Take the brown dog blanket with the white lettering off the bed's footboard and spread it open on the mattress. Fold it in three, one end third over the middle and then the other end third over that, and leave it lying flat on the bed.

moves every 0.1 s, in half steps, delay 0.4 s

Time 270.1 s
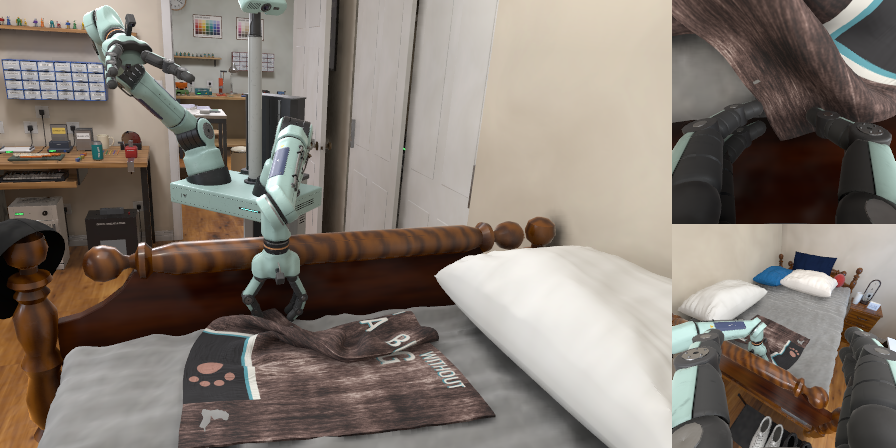C519 R393518557563539433427500431152t500408677i515591678m485591678e328523684 L470653529498599510404502471055t500541677i515464678m485464678e474557606

Lt500499500i500505500m500505500
Li500505500m500505500
Lt500499500i500505500m500505500
Li500505500m500505500
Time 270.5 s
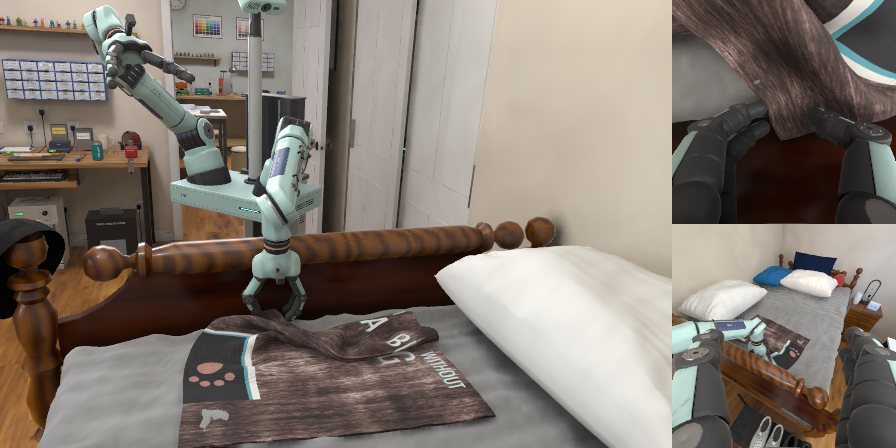C519 R393518557563539433427500431152t500408677i515591678m485591678e328523684 L471653529498599510404502471050t500542677i515469678m485470678e474557606

Li500505500m500505500
L503504501t500499500i500505500m500505500
Li500505500m500505500
Li500505500m500505500
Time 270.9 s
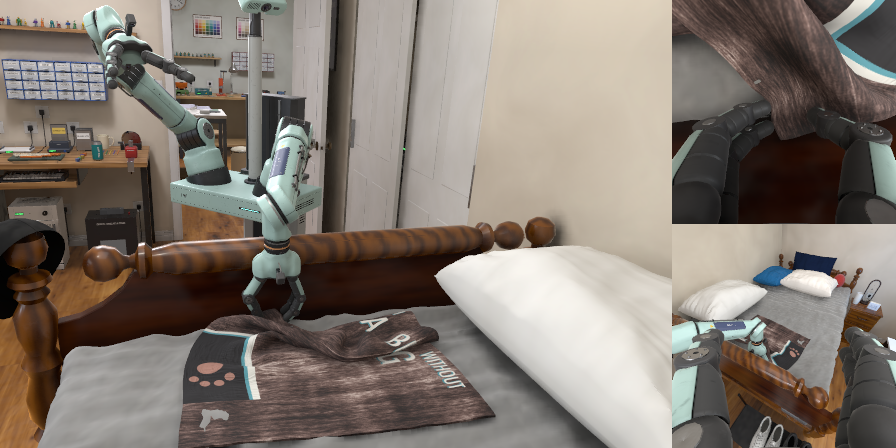C519 R393518557563539433427500431152t500408677i515591678m485591678e328523684 L471653529498599510404502471045t500542677i515475678m485476678e474557606

Lt500499500i500505500m500505500
Li500505500m500506500
Li500506500m500506500
Li500506500m500506500
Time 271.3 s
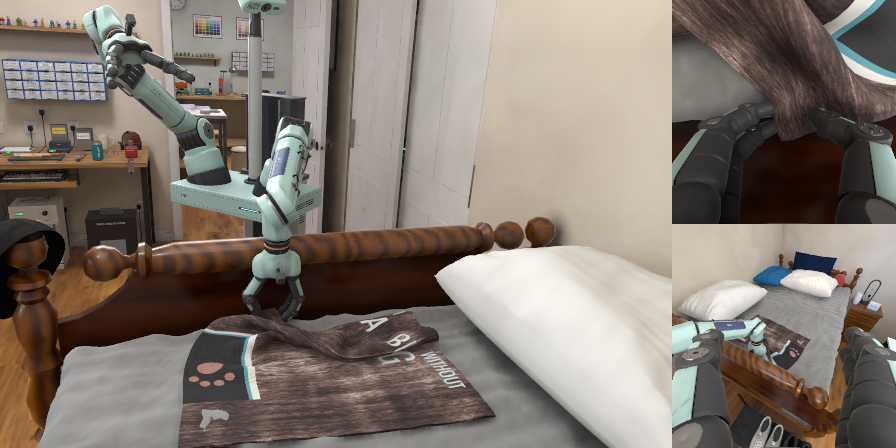C519 R393518557563539433427500431152t500408677i515591678m485591678e328523684 L471653529499599510404502471039t500542677i515480678m485481678e474557606

Lt500499500i500506500m500506500
Li500506500m500506500
Li500506500m500506500
Lt500499500i500506500m500506500
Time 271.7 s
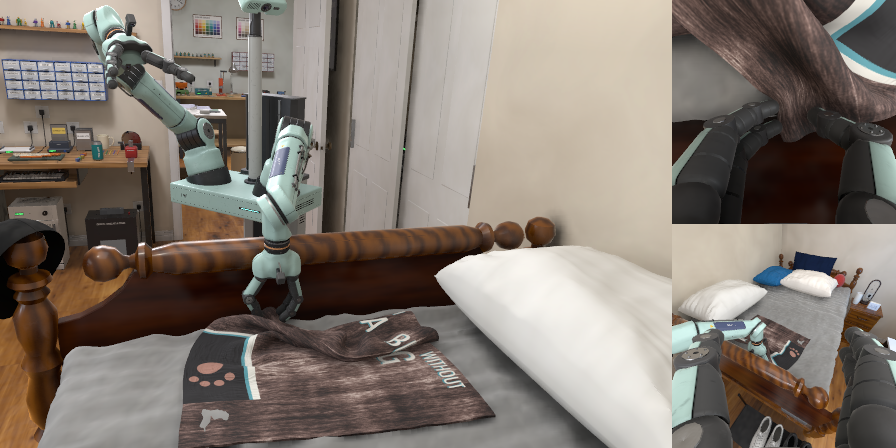C519 R393518557563539433427500431152t500408677i515591678m485591678e328523684 L471653529499599510404502471034t500543677i515485678m485488678e474557606

Li500506500
Lt500494499i500504498m500504498
Lt500482496i500511494m500511494
Lt500471492i500518490m500518490
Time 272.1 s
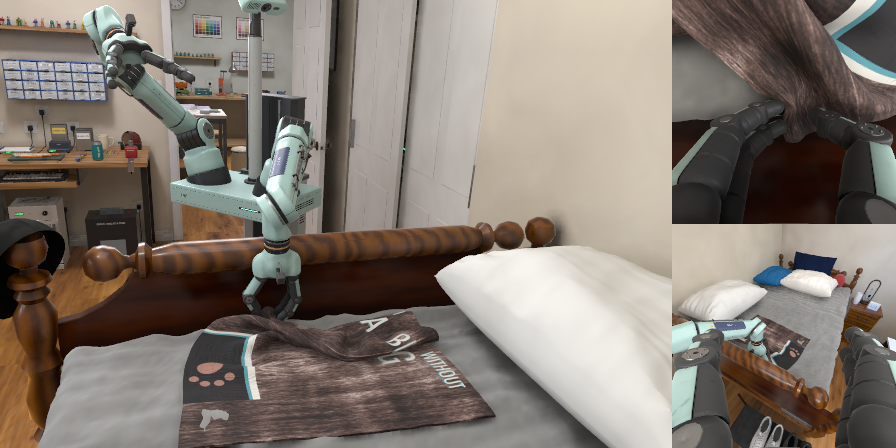C519 R393518557563539433427500431152t500408677i515591678m485591678e328523684 L471653529499599510404502471028t500543677i515491679m485494679e474557606

Lt500471491i500518490m500518490
Lt500480493i500515493
Lt500484495i500511495m500510495
L500500500t500489498i500507498m500506498
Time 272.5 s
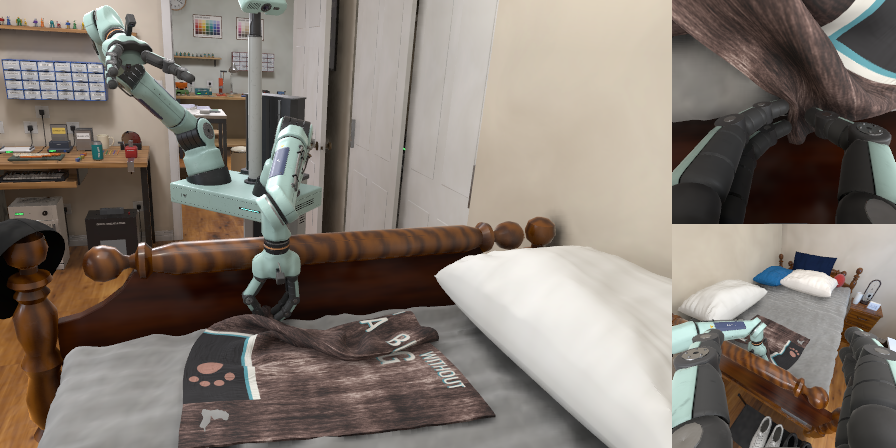C519 R393518557563539433427500431152t500408677i515591678m485591678e328523684 L471654529499599511404502471011t500535675i515500675m485502675e474557606

Lt500495499i500503499m500502499
Li500503499
Lt500491497i500505497m500505497
Lt500488496i500507496m500507496
L500500500t500485495i500509495m500509495
Lt500483494i500511494m500511494
Lm500510495
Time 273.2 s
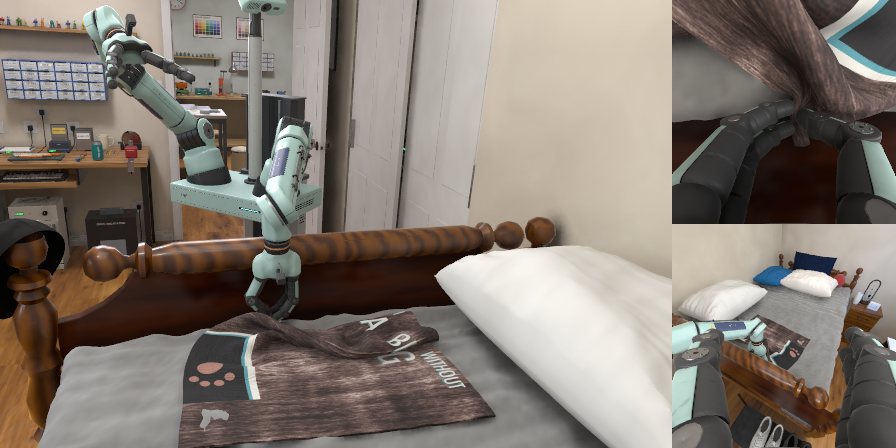C519 R393518557563539433427500431152t500408677i515591678m485591678e328523684 L471654529499599511404502471000t500527674i515505674m485505674e474557606

Lt500490497i500507497m500506497
Lt500496499i500502499m500502499
hold
hold
Lt500492498i500505498m500505498
L500500500t500495499i500503499m500503499
hold
Lt500492498i500505498m500505498
Lt500495498i500503498m500503498
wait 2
Li500503499
L497494499
L492486497
L484470491
L473454487498500501500m500502499
L466442483497500499500
L461438483496500500500
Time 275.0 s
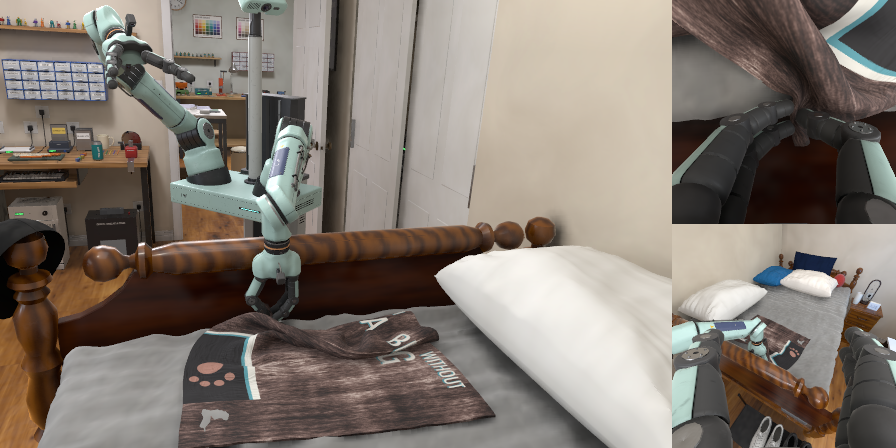C519 R393518557563539433427500431152t500408677i515591678m485591678e328523684 L471653529499599511404503471000t500527675i515504675m485505675e473557606

L455442483494500500500
L451442482491500499500
L445444485489500500500
L439446485487500501500
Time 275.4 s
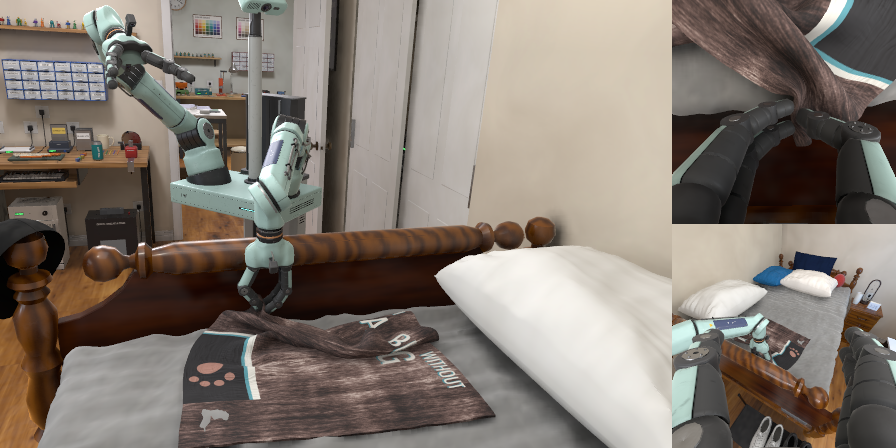C519 R393518557563539433427500431152t500408677i515591678m485591678e328523684 L466644526499600510404502471000t500527675i515504675m485505675e470556606

L437450487485500499500
L440452489485500499500
L449458490487500501500
L463472493490500502500
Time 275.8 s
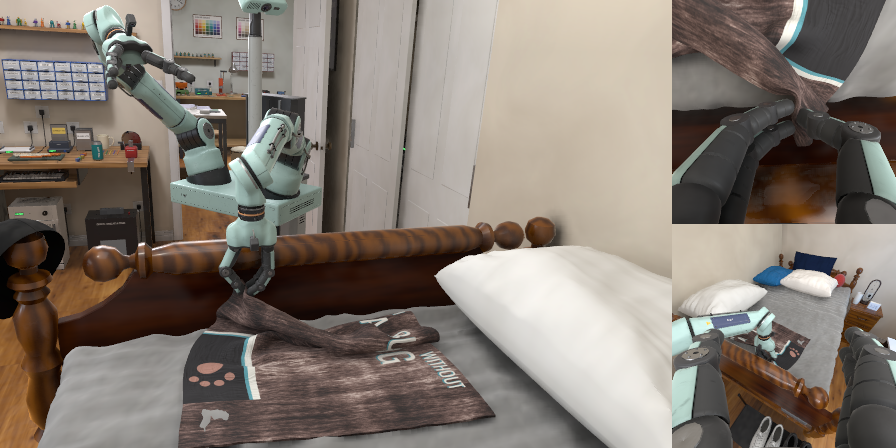C519 R393518557563539433427500431152t500408677i515591678m485591678e328523684 L456632522500600503404501471000t500527675i515504675m485505675e464551607

L481484494
L493494498
hold
hold
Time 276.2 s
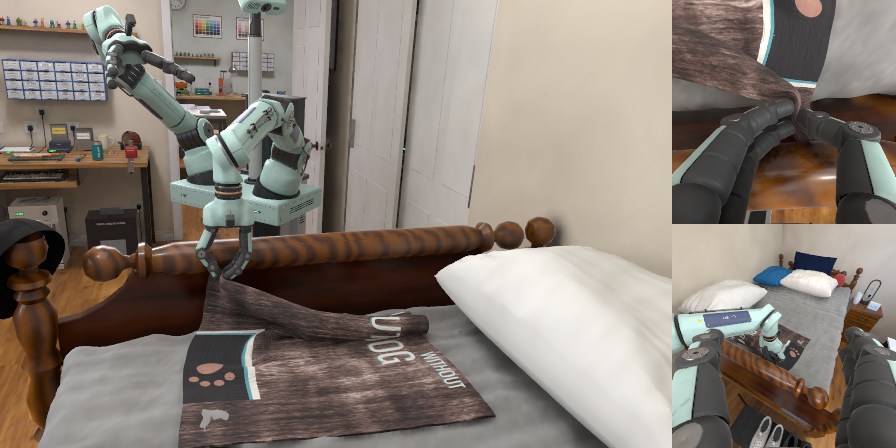C519 R393518557563539433427500431152t500408677i515591678m485591678e328523684 L443622519500600493404498471000t500527675i515504675m485505675e459543611

hold
hold
hold
L500500494498498501500
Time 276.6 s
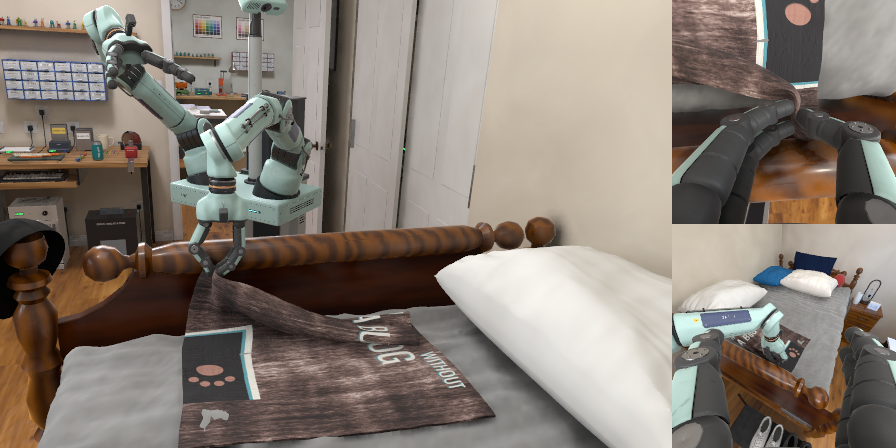C519 R393518557563539433427500431152t500408677i515591678m485591678e328523684 L441620518499600491404497471000t500527675i515504675m485505675e458542612

L501504485494494502500
L502508471489488504500
L503512456485482506500
L503516445481476507500t500493498i500504498m500503499
L501522440478474510500
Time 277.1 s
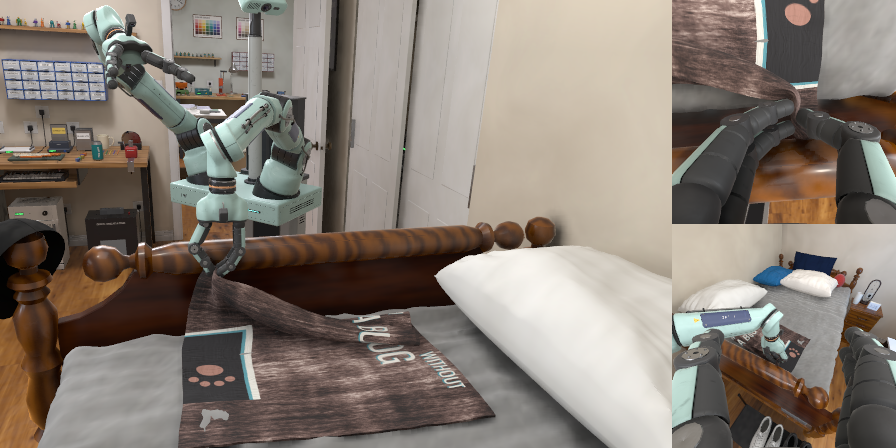C519 R393518557563539433427500431152t500408677i515591678m485591678e328523684 L441620518499600490405496470000t500527675i515504675m485505675e458542611

L499530441476472511500t500490497i500506497m500505497
L500538444479470512500t500488496i500508496m500507496
L500546449482470513500t500485495i500510495m500509495
L499554453482470515500t500483493i500512493m500511494
